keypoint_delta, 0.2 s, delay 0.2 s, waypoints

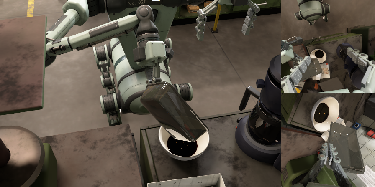R 41 603 527, 12 60 -79, 50 -72 -48, 2. L 218 467 643, 0 100 0, 98 0 19, 116. Camera 784, 0 73 68, 100 0 0

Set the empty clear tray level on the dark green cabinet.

R486481488503518518492526517 L499499500505499500497499498
